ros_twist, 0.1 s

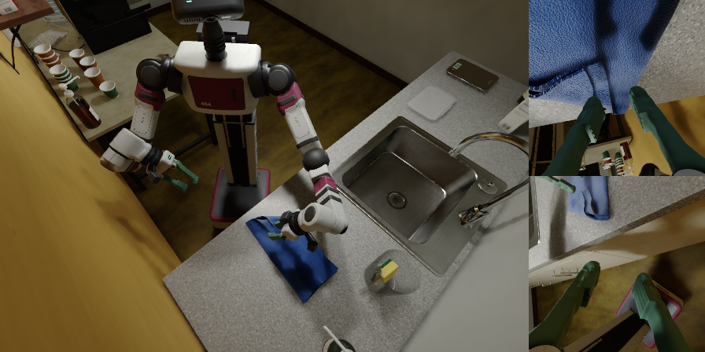R 401 -68 1076, 14 65 -75, 22 -76 -61, 38. L 507 225 980, -9 -50 -86, 90 -41 14, 30. Camera 786 197 1791, -51 -3 -86, -7 100 1

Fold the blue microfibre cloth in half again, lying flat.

right_twist: {linear: {x: 0.000, y: 0.000, z: 0.000}, angular: {x: 0.00, y: 0.00, z: 0.00}}
right_gripper: {position: 0.038}
left_twist: {linear: {x: -0.004, y: -0.008, z: -0.052}, angular: {x: 0.23, y: 0.35, z: 0.56}}
left_gripper: {position: 0.024}
